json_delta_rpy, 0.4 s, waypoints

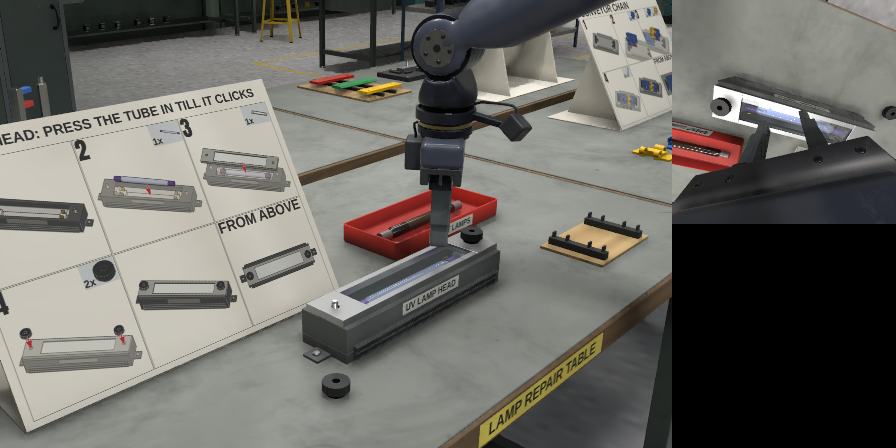R 483 -188 957, 0 0 -100, 11 99 0, 44. Base. Camera 548 700 1316, 7 -93 -37, -100 -7 0

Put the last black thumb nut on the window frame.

{"arm": {"position": {"x": 46.0, "y": 81.8, "z": -2.7}, "rotation": {"roll": 0.1, "pitch": -0.2, "yaw": 25.5}}, "base": {"forward": 0.1, "left": 0.0, "turn_left": 0.0}}
